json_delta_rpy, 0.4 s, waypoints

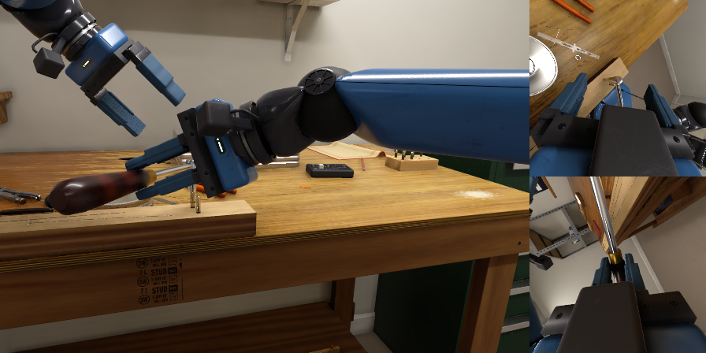R 516 263 126, 42 81 -41, -33 -29 -90, 25. L 673 246 187, 2 -70 -72, -65 -56 52, 94. Camera 74 265 243, 92 -31 -26, -31 -95 3

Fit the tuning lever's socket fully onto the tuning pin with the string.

{"right": {"position": {"x": -0.7, "y": 0.1, "z": -1.7}, "rotation": {"roll": 0.2, "pitch": 0.2, "yaw": 0.0}, "grip": 0.00}, "left": {"position": {"x": -0.4, "y": -0.3, "z": 0.3}}}
